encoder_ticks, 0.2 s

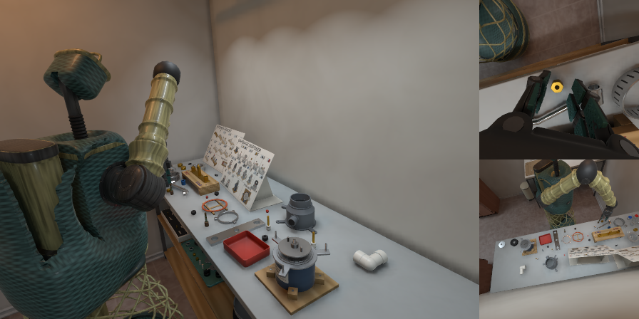R joints 136 -15 41 104 -32 -37 -50, 584 213 58, 0 0 -100, 90 43 0, 42. Torso joints 530. Base. Camera -473 -921 667, 82 48 -32, 49 -87 -7
3594,1877,2510,3233,1687,1629,1479,42,530,0,0,2048

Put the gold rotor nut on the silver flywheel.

3581,1866,2502,3228,1683,1641,1540,42,530,0,0,2048
